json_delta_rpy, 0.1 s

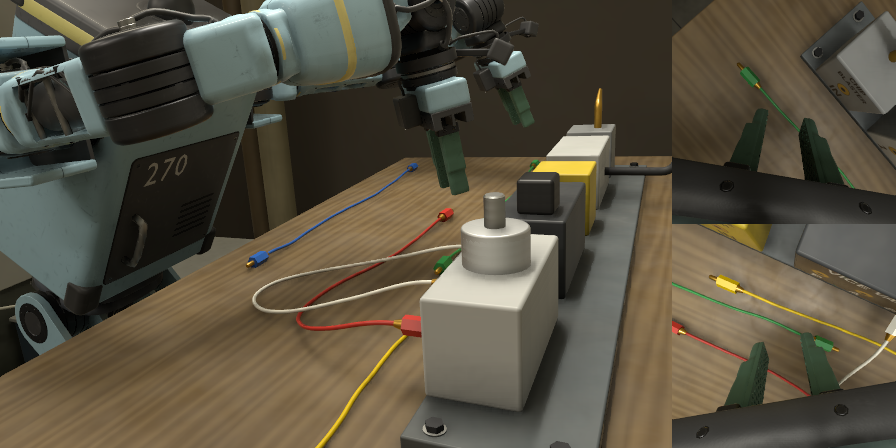R 579 -69 96, 14 10 -98, 59 -81 0, 32. L 571 378 107, 31 23 -92, 59 -81 0, 32. Base. Camera 804 -784 263, -46 84 -27, 89 45 -9

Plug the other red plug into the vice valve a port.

{"right": {"position": {"x": -3.9, "y": 10.0, "z": 0.0}, "rotation": {"roll": -0.1, "pitch": -0.1, "yaw": 3.2}, "grip": 0.30}, "left": {"position": {"x": 0.2, "y": 4.7, "z": -1.2}, "rotation": {"roll": -0.5, "pitch": 0.7, "yaw": 3.4}}}
